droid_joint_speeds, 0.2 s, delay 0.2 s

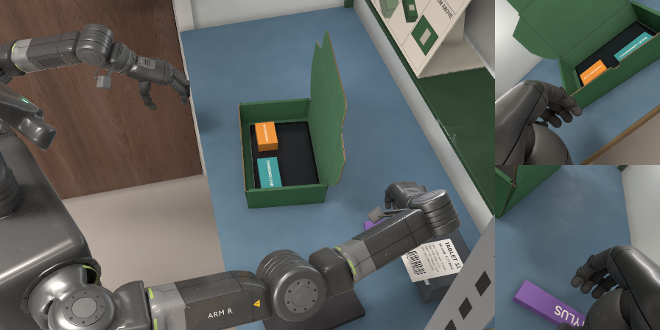R joints 79 21 -31 22 73 -76 -68, 693 -278 47, 4 6 -100, 56 83 7, 44, tips 15 17 124, 21 76 126, 4 76 125, -13 77 122, -27 79 109. L joints 54 74 -37 127 76 -62 17, 442 253 153, 12 -8 -99, -84 52 -14, 63, tips 15 -8 124, 21 -86 126, 4 -86 125, -13 -86 122, -27 -86 110. Torso joints 231. Base. Camera 86 -610 1036, 35 52 -78, 80 -60 -4

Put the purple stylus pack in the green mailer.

[0.19, -0.19, 0.04, -0.69, 0.02, 0.17, -0.43, 0.54, 0.000, 0.000, 0.000, 0.000, 0.000, 0.000, 0.000, 0.000, 0.000, 0.000, 0.000, 0.000, 0.000, 0.000, 0.000, 0.00, 0.00, 0.00, 0.00, 0.00, 0.00, 0.00, 0.34, 0.000, 0.000, 0.000, 0.000, 0.000, 0.000, 0.000, 0.000, 0.000, 0.000, 0.000, 0.000, 0.000, 0.000, 0.000, 0.000, 0.000, 0.000, 0.00]
